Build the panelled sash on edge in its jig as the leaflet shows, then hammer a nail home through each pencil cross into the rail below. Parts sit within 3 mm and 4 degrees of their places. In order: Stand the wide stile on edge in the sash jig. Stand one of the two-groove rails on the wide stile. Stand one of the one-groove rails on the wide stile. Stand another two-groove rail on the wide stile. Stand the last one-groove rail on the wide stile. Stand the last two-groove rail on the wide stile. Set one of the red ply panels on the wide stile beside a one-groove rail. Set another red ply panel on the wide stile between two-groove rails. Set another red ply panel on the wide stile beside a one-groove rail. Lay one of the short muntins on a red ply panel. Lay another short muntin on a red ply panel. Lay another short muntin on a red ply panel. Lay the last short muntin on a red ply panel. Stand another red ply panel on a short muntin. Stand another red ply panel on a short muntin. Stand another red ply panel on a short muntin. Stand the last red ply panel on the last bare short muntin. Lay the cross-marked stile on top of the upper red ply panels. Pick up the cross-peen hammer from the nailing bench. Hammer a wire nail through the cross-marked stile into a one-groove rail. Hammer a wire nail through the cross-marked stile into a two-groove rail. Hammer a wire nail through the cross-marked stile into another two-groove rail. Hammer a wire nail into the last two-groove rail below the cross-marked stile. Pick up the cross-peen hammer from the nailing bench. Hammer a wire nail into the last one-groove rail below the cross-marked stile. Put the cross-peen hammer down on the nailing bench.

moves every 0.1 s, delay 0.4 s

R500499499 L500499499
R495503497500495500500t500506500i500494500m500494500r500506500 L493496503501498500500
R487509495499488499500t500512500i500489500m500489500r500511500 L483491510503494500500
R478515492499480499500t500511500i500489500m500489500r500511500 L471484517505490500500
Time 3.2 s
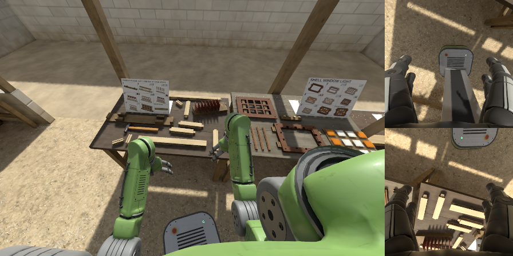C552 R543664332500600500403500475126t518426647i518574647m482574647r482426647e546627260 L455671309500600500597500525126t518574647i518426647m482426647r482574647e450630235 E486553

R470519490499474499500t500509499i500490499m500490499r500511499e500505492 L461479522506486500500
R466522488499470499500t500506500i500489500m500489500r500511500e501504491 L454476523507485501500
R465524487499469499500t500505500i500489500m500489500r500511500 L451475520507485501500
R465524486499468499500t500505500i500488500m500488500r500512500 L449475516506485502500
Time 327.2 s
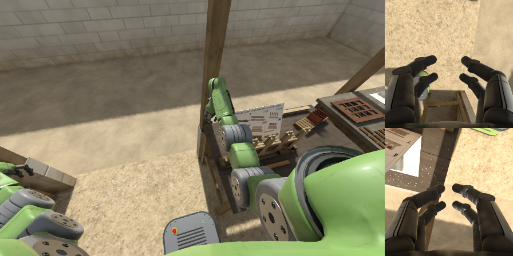C553 R532667395500600500414500449012t518486647i518514647m482514647r482486646e540604318 L309661295487599506476491597042t518529646i518470647m482471647r482529647e387608259 E486553

B469470499
B461462498
B456457497
B455457497
B458460498
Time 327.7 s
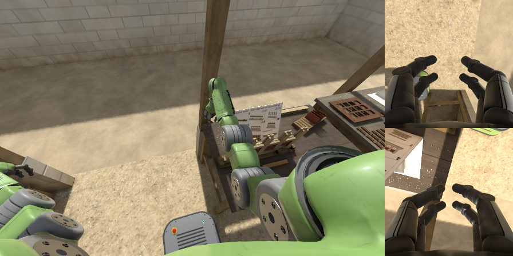C553 R534667394501600500414500449012t518486647i518514647m482514647r482486646e547604314 L310662294488599506476491597042t518529646i518470647m482471647r482529647e393608256 E486553

B463465499
B472473499
B482483499
B493492499
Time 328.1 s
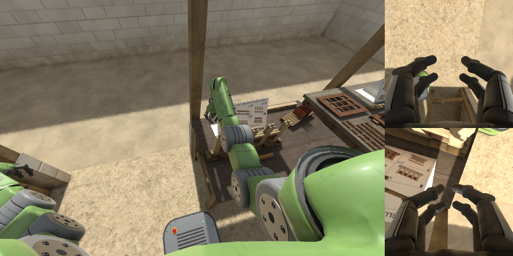C552 R532666395499600500414500449012t518486647i518514647m482514647r482486646e541604317 L308659295486599506476490596042t518529646i518470647m482471647r482529647e388608259 E486553

B499493500
B501486500
B501475500
B500465500
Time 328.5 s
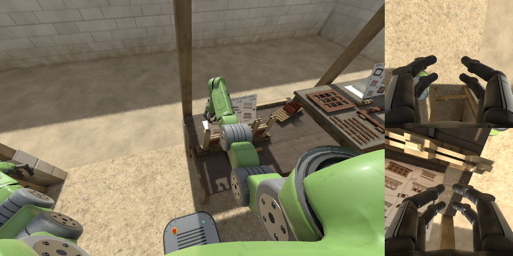C552 R531667396500600500414500448012t518486647i518514647m482514647r482486646e539604320 L308660296486599506476490597042t518529646i518470647m482471647r482529647e385607261 E486553

B500455500
B499447500
B500441500
B500437500
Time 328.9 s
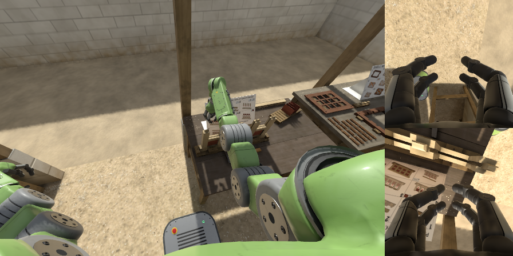C553 R534666395501600500414501449012t518486647i518514647m482514647r482486646e547604318 L311662295488599506475491597042t518529646i518470647m482471647r482529647e393608260 E486553

B500433501
B500431501
B500431500
B500431500
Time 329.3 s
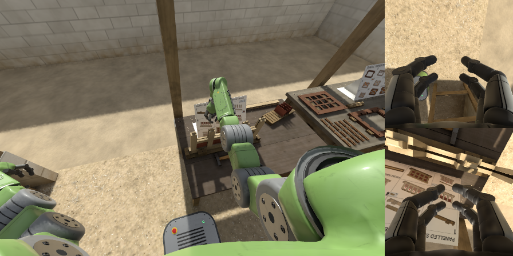C552 R532667396500600500414500449012t518486647i518514647m482514647r482486646e543604319 L309660296487599506476491597042t518529646i518470647m482471647r482529647e390608261 E486553

B500433500
B500437500
B500443500
B500449500
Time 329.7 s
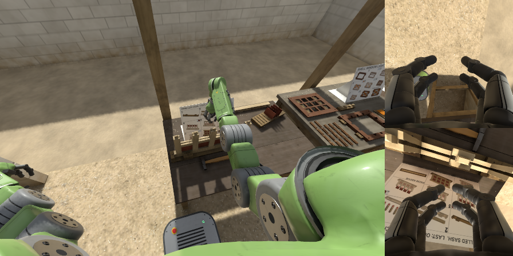C553 R532667395500600500414500449012t518486647i518514647m482514647r482486646e544604318 L309661295487599506476491597042t518529646i518470647m482471647r482529647e391608260 E486553

B500456500
B500466500
B500475500
B500485500
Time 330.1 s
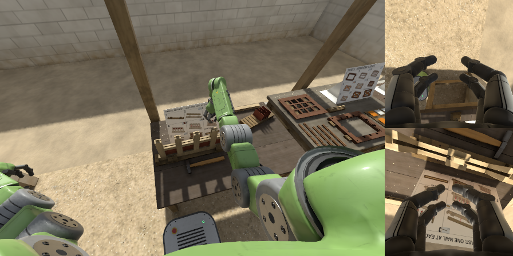C553 R531667395500600500414500449012t518486647i518514647m482514647r482486646e541604318 L308660295486599506476491597042t518529646i518470647m482471647r482529647e388608260 E486553

B500493500
B502494500
B504486500
B507475500
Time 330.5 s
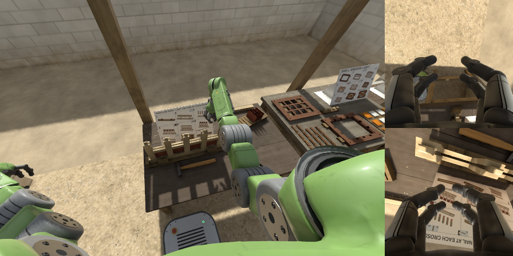C553 R531667395500600500414500449012t518486647i518514647m482514647r482486646e539604318 L308660295486599506476491597042t518529646i518470647m482471647r482529647e386608259 E486553

B509466500
B512457499
B514449499
B516442499
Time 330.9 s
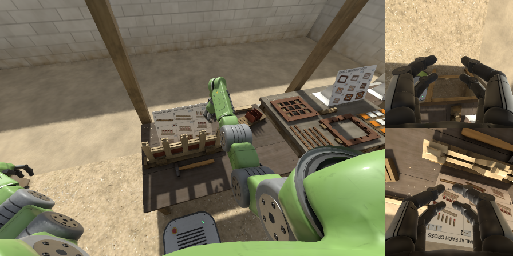C552 R533666396501600501414501449012t518486647i518514647m482514647r482486646e545604320 L310662296488599506475491596042t518529646i518470647m482471647r482529647e391608262 E486553

B517438500
B518434500
B519432499
B519430499
